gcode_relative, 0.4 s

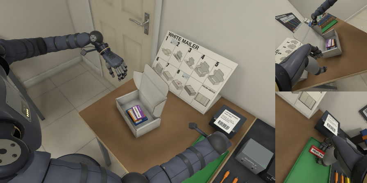R 712 -384 821, 0 0 -100, 99 15 0, 36, tips 15 20 125, 21 71 125, 4 71 125, -12 72 121, -28 74 109. L 524 143 934, 6 -20 -98, -28 94 -21, 40, tips 15 -19 125, 21 -74 125, 4 -74 125, -13 -75 122, -27 -77 109. Base. Camera 245 -478 1569, 37 55 -75, 84 -55 1

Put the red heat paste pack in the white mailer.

T1 G91 G1 X0.1 Y0.0 Z15.3 A0.0 B0.0 C0.0 S12.6
T1 M100 (thumb) 0.0 4.0 0.3
T1 M100 (index) 0.0 -6.2 0.1
T1 M100 (middle) 0.0 -7.1 0.1
T1 M100 (ring) 0.0 -5.7 0.0
T1 M100 (little) 0.9 -7.7 0.0
T2 G91 G1 X0.0 Y0.0 Z0.0 A0.0 B0.0 C0.0 S39.7
